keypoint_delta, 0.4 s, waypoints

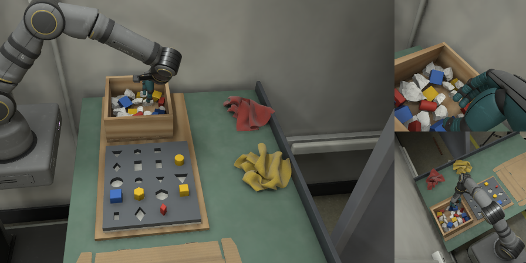R -121 746 976, -17 98 -5, -25 1 97, 26, tips 13 20 104, 18 59 105, 3 59 105. Base. Camera 897, 3 67 74, 100 -5 0

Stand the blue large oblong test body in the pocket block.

R477519529523504515489498485t500500500i500499499m500500500
